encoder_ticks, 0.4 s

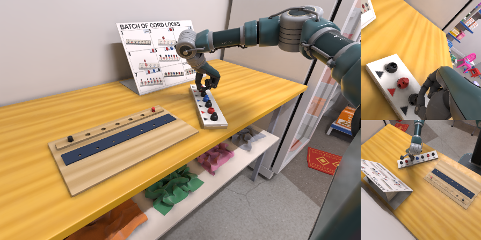R joints 105 44 -118 77 -100 104 -43, 575 -363 40, 0 0 -100, -32 -95 0, 0, tips 17 40 106, 19 51 107, 7 44 69, -10 40 61, -21 39 55. Torso joints 530. Base. Camera 138 249 367, 57 -62 -53, -71 -70 4
3244,2550,709,2929,905,3230,1562,0,17,40,106,19,51,107,7,44,69,-10,40,61,-21,39,55,530,0,0,2048

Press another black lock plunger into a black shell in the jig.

3267,2534,722,2950,911,3253,1560,9,18,28,108,17,66,108,7,42,72,-10,41,65,-21,38,58,530,0,0,2048
